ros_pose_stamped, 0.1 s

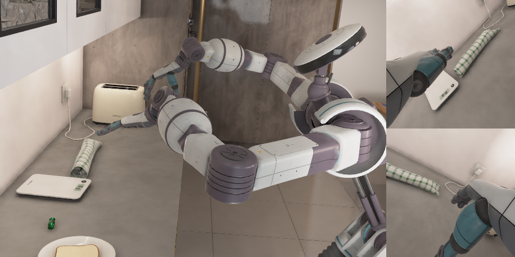R 702 -440 244, 0 -1 -100, 98 -21 0, 119, tips 22 -14 152, 30 130 154, 5 130 155. L 760 42 166, 16 -8 -98, -89 42 -18, 33, tips 72 -128 92, 37 -177 119, 6 -186 131. Camera 523 1632 726, 2 -96 -28, -100 -4 7
right_pose: {position: {x: 0.7023, y: -0.4402, z: 0.2441}, orientation: {x: 0.776, y: 0.630, z: -0.002, w: 0.002}}
right_gripper: {position: 0.1190}
right_thumb: {thumb_x: 0.0216, thumb_y: -0.0136, thumb_z: 0.1516}
right_index: {index_x: 0.0300, index_y: 0.1296, index_z: 0.1536}
right_middle: {middle_x: 0.0054, middle_y: 0.1300, middle_z: 0.1548}
left_pose: {position: {x: 0.7603, y: 0.0418, z: 0.1658}, orientation: {x: -0.534, y: 0.841, z: -0.077, w: 0.045}}
left_gripper: {position: 0.0331}
left_thumb: {thumb_x: 0.0722, thumb_y: -0.1280, thumb_z: 0.0916}
left_index: {index_x: 0.0374, index_y: -0.1770, index_z: 0.1194}
left_middle: {middle_x: 0.0063, middle_y: -0.1860, middle_z: 0.1305}

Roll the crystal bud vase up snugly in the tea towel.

finished: true
